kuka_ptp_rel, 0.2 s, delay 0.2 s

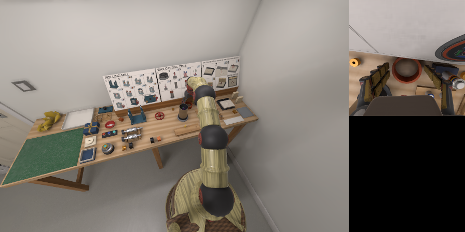R joints 16 56 15 49 0 58 -25, 796 -218 30, 1 0 -100, 15 -99 0, 104. Torso joints 255. Camera 54 166 890, 59 -19 -79, -30 -95 0

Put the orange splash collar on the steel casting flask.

GRIP(72.2)
